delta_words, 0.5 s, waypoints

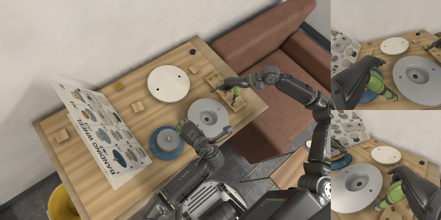R 339 816 440, -30 87 -39, -80 -1 59, 71, tips 15 -12 123, 15 105 124, 7 44 74, -10 40 66, -21 39 60. L 185 790 267, 27 90 34, 72 5 -69, 96, tips 15 12 123, 21 -104 125, 4 -106 126, -13 -107 122, -28 -104 103. Base. Camera 904, 7 91 41, 100 -8 0

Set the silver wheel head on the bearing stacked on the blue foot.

R right 0 tipaway 0 close 1t500500500i500500500m500500500r500500500l500500500 L right 26 down 26 near 8 tipaway 2 ccw 10 tipright 5t500500500i500498500m500501500l500499500 B500500500
